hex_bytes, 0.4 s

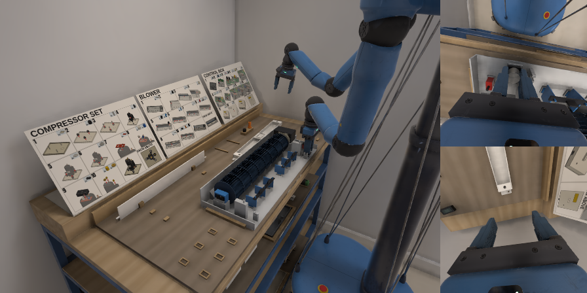R 355 442 1562, -10 99 13, -84 -15 53, 75. L 407 619 1146, 0 100 0, -57 0 -82, 25. Base. Camera 666, -1 46 89, 100 2 0

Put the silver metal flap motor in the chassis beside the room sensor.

80080080080080080033880A7FF847800800800FFF800800800
